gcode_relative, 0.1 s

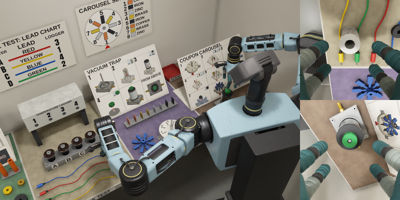R 465 -130 190, 0 0 -100, 99 -16 0, 57, tips 19 -36 131, 19 37 131, -19 37 131, -19 -37 131. L 223 538 123, 0 0 -100, 96 27 0, 55, tips 19 36 131, 19 -35 131, -19 -35 131, -19 36 131. Base. Camera -628 509 1315, 69 -13 -71, -24 -97 -5

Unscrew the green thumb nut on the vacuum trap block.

T1 G91 G1 X0.1 Y0.0 Z-11.2 A0.0 B0.0 C0.0 S33.9
T1 M100 (thumb) 0.0 1.3 0.1
T1 M100 (index) 0.0 -1.0 0.0
T1 M100 (middle) 0.0 -0.9 0.0
T1 M100 (ring) 0.0 1.0 0.0
T2 G91 G1 X0.0 Y0.0 Z0.0 A0.0 B0.0 C0.0 S55.5
